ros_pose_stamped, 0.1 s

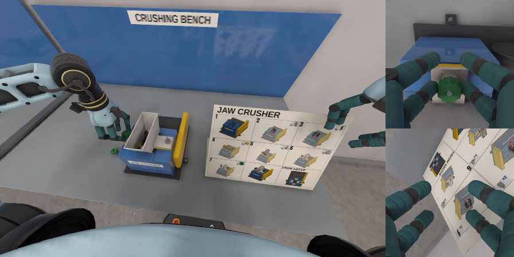R 331 -332 314, 0 -1 -100, 87 49 0, 36, tips 19 -26 131, 19 26 131, -19 26 131, -19 -26 131. L 365 284 181, 0 0 -100, 100 -2 0, 19, tips 19 18 131, 19 -17 131, -19 -20 132, -19 20 132. Camera 126 6 550, 60 5 -79, 9 -100 0
right_pose: {position: {x: 0.3311, y: -0.3322, z: 0.3141}, orientation: {x: 0.503, y: 0.864, z: -0.003, w: 0.002}}
right_gripper: {position: 0.0365}
right_thumb: {thumb_x: 0.0185, thumb_y: -0.0262, thumb_z: 0.1308}
right_index: {index_x: 0.0186, index_y: 0.0264, index_z: 0.1311}
right_middle: {middle_x: -0.0186, middle_y: 0.0262, middle_z: 0.1311}
right_ring: {ring_x: -0.0186, ring_y: -0.0264, ring_z: 0.1311}
left_pose: {position: {x: 0.3650, y: 0.2838, z: 0.1808}, orientation: {x: 0.713, y: 0.701, z: -0.002, w: 0.000}}
left_gripper: {position: 0.0188}
left_thumb: {thumb_x: 0.0186, thumb_y: 0.0178, thumb_z: 0.1310}
left_index: {index_x: 0.0186, index_y: -0.0172, index_z: 0.1310}
left_middle: {middle_x: -0.0186, middle_y: -0.0203, middle_z: 0.1323}
left_ring: {ring_x: -0.0186, ring_y: 0.0200, ring_z: 0.1320}

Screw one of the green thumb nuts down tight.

right_pose: {position: {x: 0.3313, y: -0.3319, z: 0.3143}, orientation: {x: 0.503, y: 0.864, z: -0.004, w: 0.002}}
right_gripper: {position: 0.0368}
right_thumb: {thumb_x: 0.0185, thumb_y: -0.0262, thumb_z: 0.1316}
right_index: {index_x: 0.0186, index_y: 0.0263, index_z: 0.1311}
right_middle: {middle_x: -0.0186, middle_y: 0.0264, middle_z: 0.1312}
right_ring: {ring_x: -0.0186, ring_y: -0.0258, ring_z: 0.1312}
left_pose: {position: {x: 0.3732, y: 0.2822, z: 0.1804}, orientation: {x: 0.848, y: 0.530, z: 0.001, w: 0.002}}
left_gripper: {position: 0.0193}
left_thumb: {thumb_x: 0.0186, thumb_y: 0.0181, thumb_z: 0.1310}
left_index: {index_x: 0.0186, index_y: -0.0179, index_z: 0.1314}
left_middle: {middle_x: -0.0186, middle_y: -0.0134, middle_z: 0.1303}
left_ring: {ring_x: -0.0186, ring_y: 0.0140, ring_z: 0.1310}
